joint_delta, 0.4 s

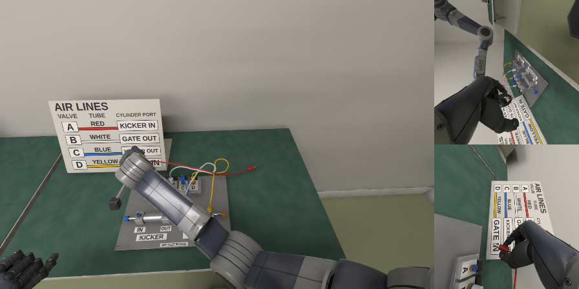R joints -52 46 0 58 -23 -59 -10, 524 234 139, 44 -21 -87, 54 84 7, 2, tips 15 35 124, 16 58 126, 7 45 63, -10 42 56, -22 42 51. L joints -25 -53 91 114 116 -95 -140, 227 384 225, 79 4 -62, -5 100 1, 41, tips 16 -8 124, 15 -85 125, 6 -44 74, -10 -40 66, -21 -39 60. Torso joints 686. Base. Camera 111 -1 696, 68 -3 -74, -5 -100 0

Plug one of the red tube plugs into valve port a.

R511415448577450553436498t501508498i501493497m500500500r500500500l501500500 L500500500500500500500499t500500500i500500500m500500500r500500499l500500500
